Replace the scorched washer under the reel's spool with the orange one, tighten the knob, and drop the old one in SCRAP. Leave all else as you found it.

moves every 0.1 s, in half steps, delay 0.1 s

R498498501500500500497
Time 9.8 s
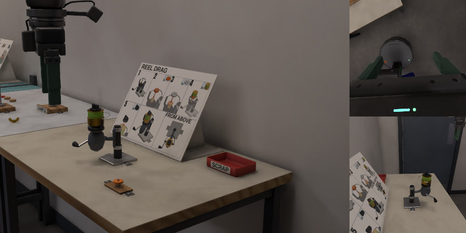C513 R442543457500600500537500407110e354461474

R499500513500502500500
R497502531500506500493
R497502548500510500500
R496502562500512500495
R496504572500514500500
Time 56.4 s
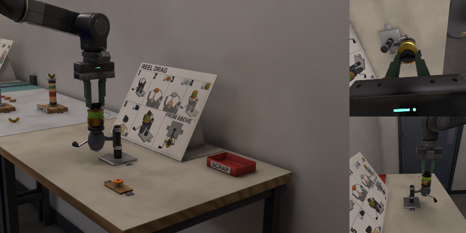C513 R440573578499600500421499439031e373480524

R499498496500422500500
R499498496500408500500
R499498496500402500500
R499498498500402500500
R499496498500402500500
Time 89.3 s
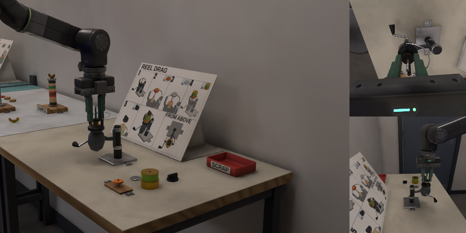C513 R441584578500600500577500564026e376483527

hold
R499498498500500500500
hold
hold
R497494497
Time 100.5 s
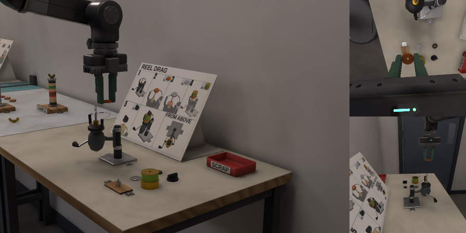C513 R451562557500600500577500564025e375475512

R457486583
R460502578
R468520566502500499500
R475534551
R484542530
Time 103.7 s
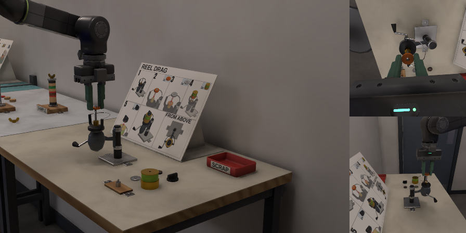C513 R441575578500600500577500564025e374481524

R499504498
R499508496
R499514496
R499518496
R499522498
R499520496
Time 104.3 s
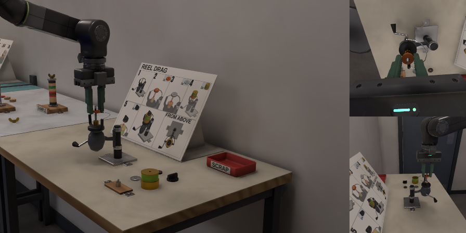C513 R441579578500600500577500564026e375482526

R499518496
R499514498
R499512498
R499508498
R499504496
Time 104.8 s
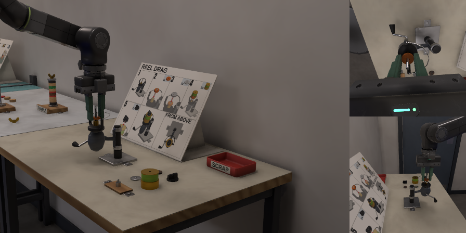C513 R441583578500600500577500564025e376483527

R499502496500500500515
R499500498500500500513
hold
hold
hold
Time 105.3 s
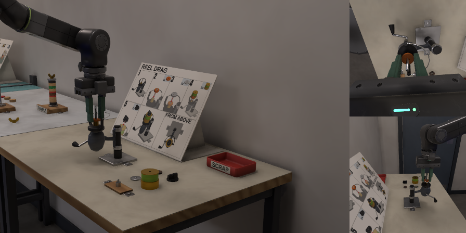C513 R441584578500600500577500564039e376483527

hold
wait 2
R497490497
R497482497
R497468499
R499458498
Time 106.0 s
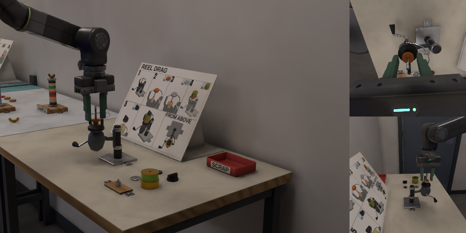C513 R440581578500600500577500564038e375482526

R499450498
R500450496
R508458488
R518466480
R529472469
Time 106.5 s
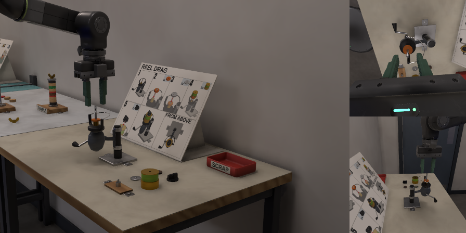C513 R441571578500600500577500564038e373480523

R539474461
R548480453
R556490446
R560508440
R560526440
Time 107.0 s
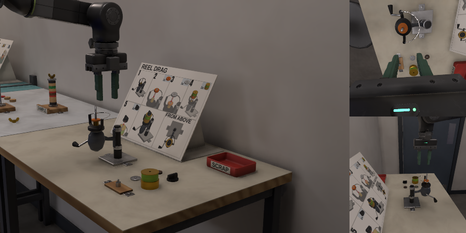C513 R454566566500600500577500564038e380481518

R556546446
R550560453
R540574461
R533584468
R525588475
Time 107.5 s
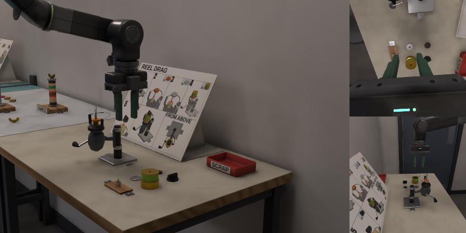C513 R468581554499600500577500564038e392488517

R518588480
R511584485
R509580490
R506572493
R502564495
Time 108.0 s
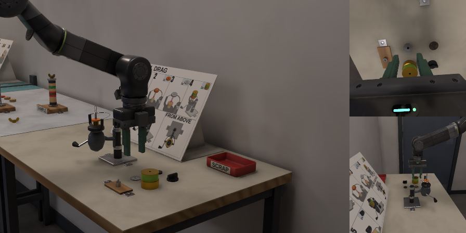C513 R473604550500600500577500564038e400497520

R499550496
R497540499
R497530499
R499524498
R497516499
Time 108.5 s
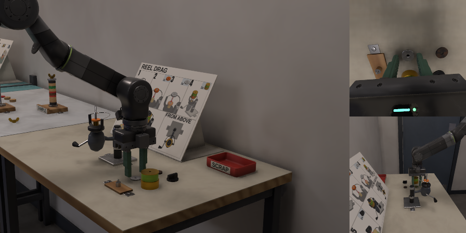C513 R473616549500600500577500564038e403502523

R497510499
hold
R499500498
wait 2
R497498499500500500496
hold
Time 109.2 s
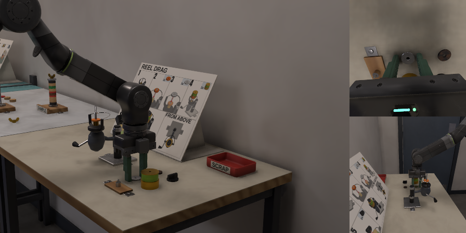C513 R473618549500600500577500564038e404503523

hold
R500498500500500500496
hold
R499498498500500500496
hold
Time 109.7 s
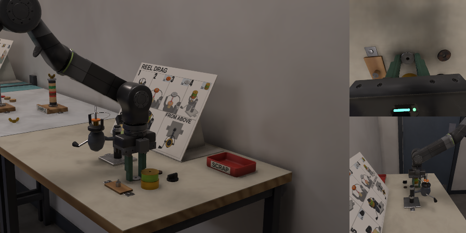C513 R473618549500600500577500564029e404503523

R497498499502500499496
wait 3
R499498498
hold
hold
R497492499
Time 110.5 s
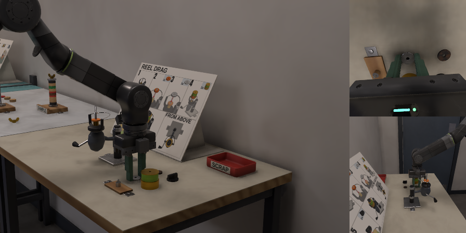C513 R473618549500600501577500564028e404503523

R497484499
R499470498
R499458498
R497444499
R494434502
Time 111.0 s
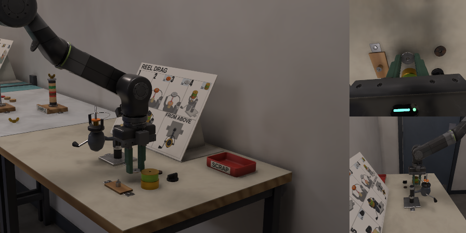C513 R473610549500600501577499564028e401499521

R491422505
R488414507
R483406511
R479402517
R473400524
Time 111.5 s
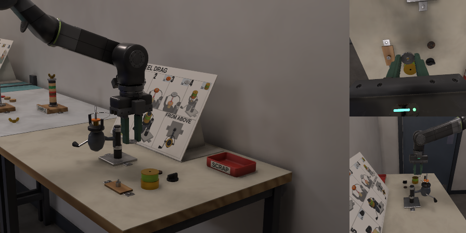C513 R469587552500600501577499564028e392488517

R466402528
R458408536
R450416543
R442430550
R436448555
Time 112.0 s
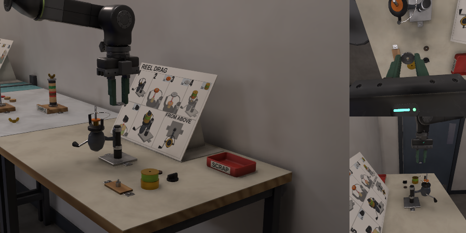C513 R457563563500600501577499564028e380480517

R433472558
R435492558
R446518549
R459534538
R474542521
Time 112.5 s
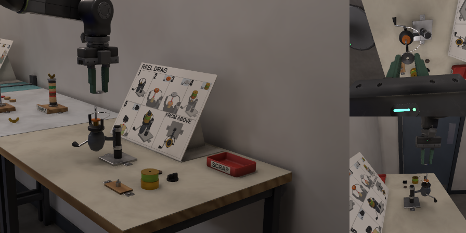C513 R442564577500600500577500564028e373479522

R486540508500500500500
R494530500
R497520499
R499508498
R499502496
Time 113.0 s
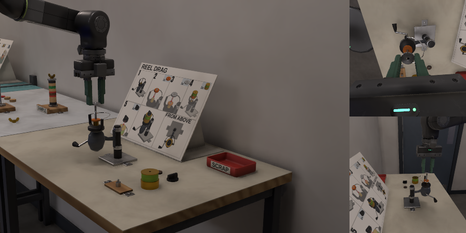C513 R441571579500600500577500564028e373480524

hold
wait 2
R499502496
R499504496
R499504498
R497504499
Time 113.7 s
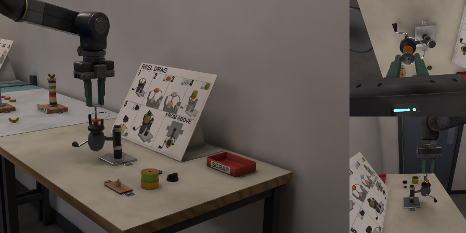C513 R441572578500600500577500564028e373480524

R497504499
R499506498
R499508498
R499506496
hold
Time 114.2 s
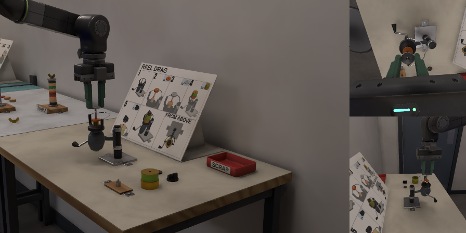C513 R441574578500600500577500564028e374481524

hold
R499498498
hold
R499504498
R499508498
R499512498
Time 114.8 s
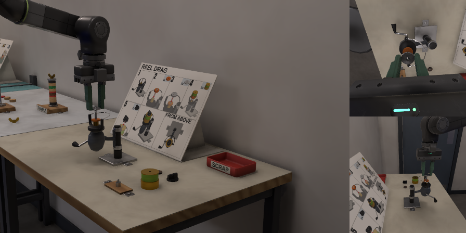C513 R441576578500600500577500564028e374481525

R499514496
R499516496
R499516496
R499516498
R499512498
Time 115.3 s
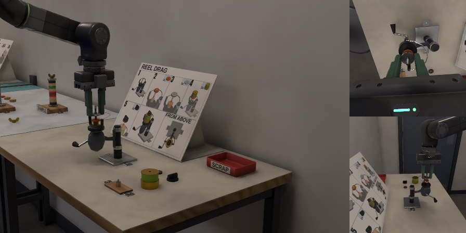C513 R441580578500600500577500564028e375482526

R499510498
R499506496
R497504497
R497504497500500500515
R499502498500500500512
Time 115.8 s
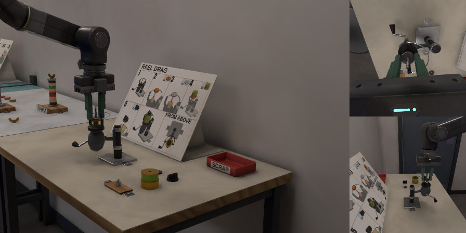C513 R440582578500600500577500564028e375483526

hold
hold
hold
hold
hold
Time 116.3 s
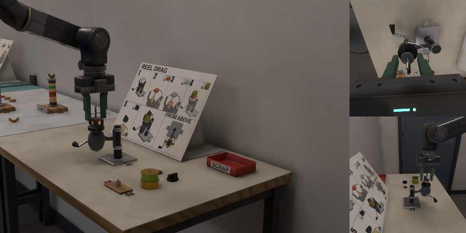C513 R441583578500600500577500564040e375483526

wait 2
R497490499
R497482499
R499472498
R499464498
R499454496
R500452494500500500503
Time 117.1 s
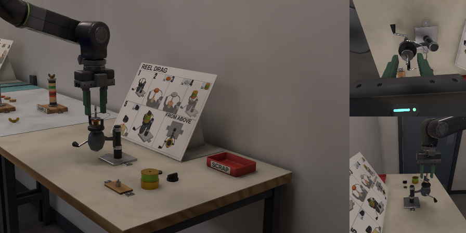C513 R441576579500600500577500564040e374481525

R509460486
R519470478500500500505
R532474466
R543474455500500500503
R550478446
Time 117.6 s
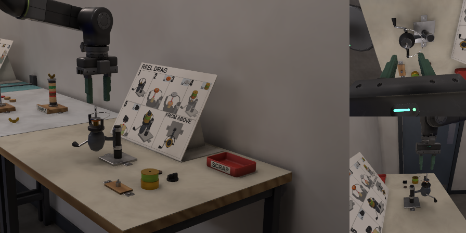C513 R446567573500600500577500564048e375479520

R558482441500500500503
R564490434
R569498428500500500503
R570512426
R570524427500500500503
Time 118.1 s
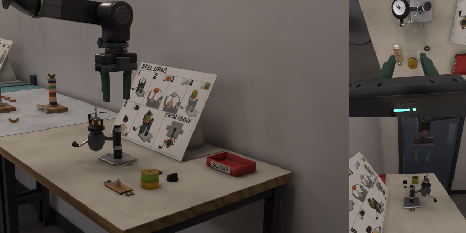C513 R463565557500600500577500564054e385482515

R566540431
R561552436
R552566445
R541576456
R528580468
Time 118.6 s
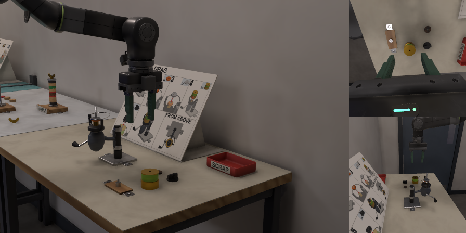C513 R480579540499600500577501564057e398490512

R519578478
R511572485
R507566491
R502556495
R499546498
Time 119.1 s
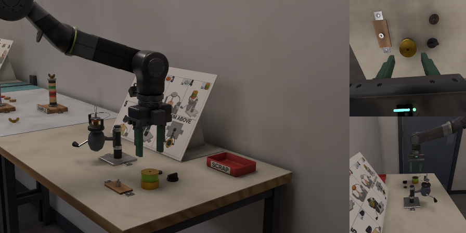C513 R484599536499600500577501564057e405498513

R497540499
R497540499
R498538501
R498532501
R497526499
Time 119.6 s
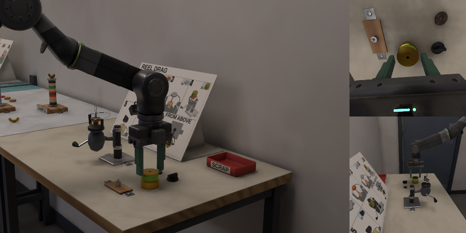C513 R484610536499600500577500564057e408503515

R497522499
R499516498
R499510498
hold
hold
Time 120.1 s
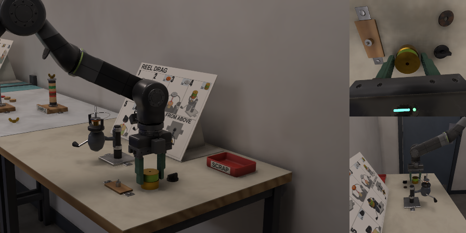C513 R484615536499600500577500564057e410505515

hold
hold
R498498501
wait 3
R497500499499500498493
hold
R498498501
hold
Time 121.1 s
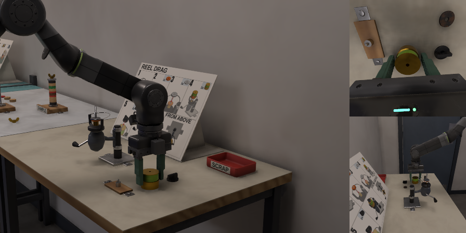C513 R484615536500600500577500564057e409504515

hold
R497498499502500499493
hold
hold
hold
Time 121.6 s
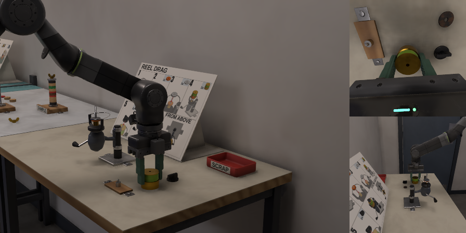C513 R484615536500600500577499564048e409504515

R499498498500500500493
R499498498500500500504
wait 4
R498492501
R498482501
R497468499
R497456499
R496444500
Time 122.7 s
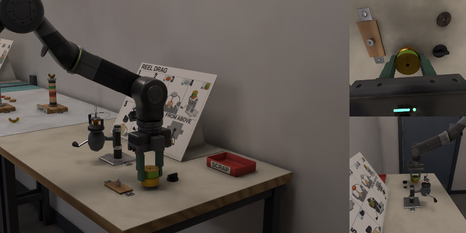C513 R484610536501600500577499564048e407501514

R495432504
R490420508
R485412512
R481406516
R475404523
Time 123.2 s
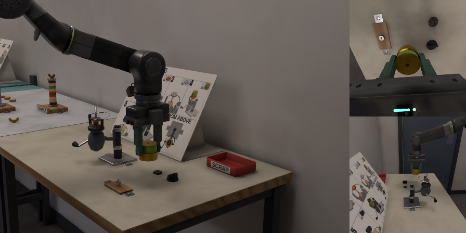C513 R482593538501600500577499564048e402494513

R465404531
R457404538
R448410548
R443418557
R435432564
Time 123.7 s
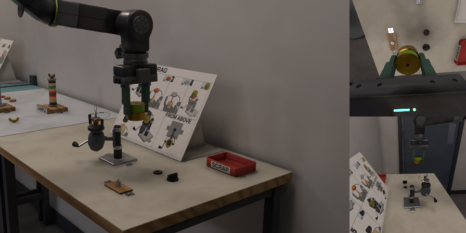C513 R471566549501600500577499564048e387482513

R429446566
R426462570
R428476569
R431492566
R436508561501500502500
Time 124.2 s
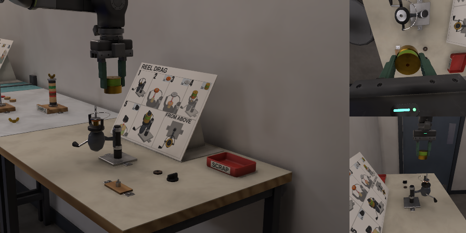C513 R452555567501600500577499564048e375478518

R444524550
R457534538
R471538524
R483540511
R493536503
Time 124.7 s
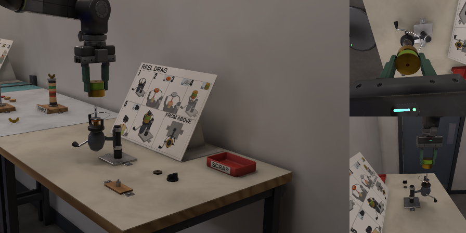C513 R441563578500600500577500564048e372478522

R497532499
R499526498
R499520498
R499514498
R499510496
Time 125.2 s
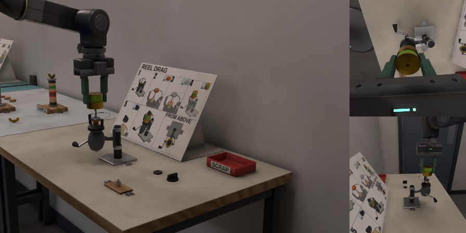C513 R440571579500600500577500564048e373480524

hold
hold
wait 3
R500498496
hold
hold
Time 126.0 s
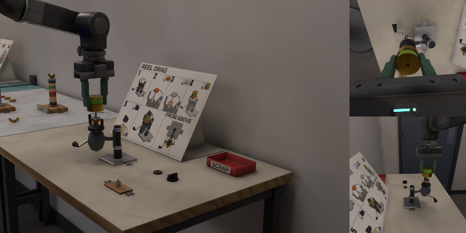C513 R441572579500600500577500564048e373480524

hold
R497500499
R497502497
R499504496
hold
R499504498
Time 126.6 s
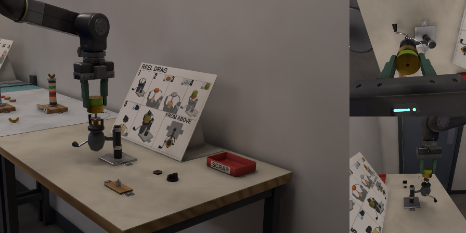C513 R441573578500600500577500564048e373480524

R499504498
R499506498
R499506498
hold
hold
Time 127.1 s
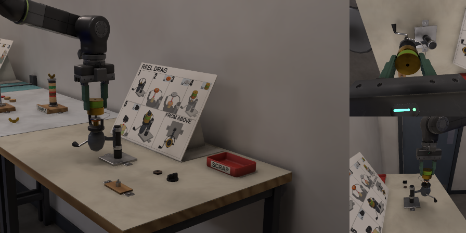C513 R441575578500600500577500564048e374481524

hold
R499502496
R499508496
R499514498
R499516498
R499516498
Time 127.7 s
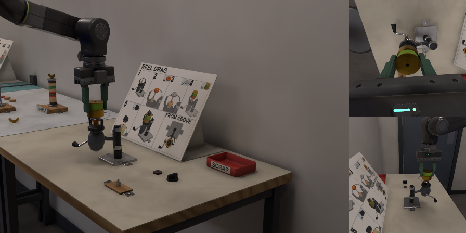C513 R441577578500600500577500564048e374481525

R499516496
R499514496
R499512498
R499508498
R497506499
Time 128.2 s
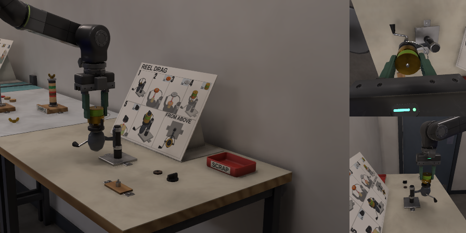C513 R441581578500600500577500564048e375483526

R497504497
R499504496
hold
R499500498
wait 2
R499500498500500500515
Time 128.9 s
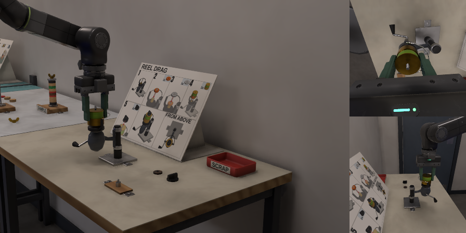C513 R441582578500600500577500564048e375483526

R499500498500500500507
hold
hold
hold
hold
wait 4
